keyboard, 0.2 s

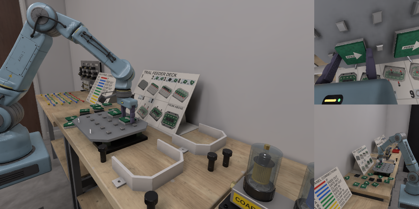R -141 235 681, -1 100 1, -65 -1 76, 60. Base. Camera 315, 1 26 97, 100 -2 0

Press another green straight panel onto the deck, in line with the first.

> r13 w1 x1
